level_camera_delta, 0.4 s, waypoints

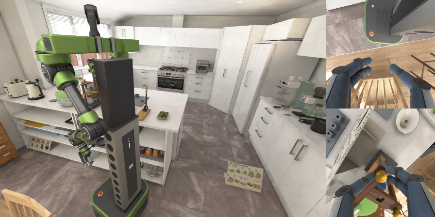R -813 448 1634, 0 100 0, 49 0 -87, 23, tips 0 -20 145, 12 19 146, -12 20 146. L -526 834 737, 0 100 0, 86 0 -51, 40, tips 0 29 145, 12 -28 146, -12 -28 146. Base. Camera 1675, 2 44 90, 100 -4 0

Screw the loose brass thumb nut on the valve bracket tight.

R500503500499503501479t500525488i500479492m500477491 L500500500500500500501t500500500i500501500m500501500 B500500500
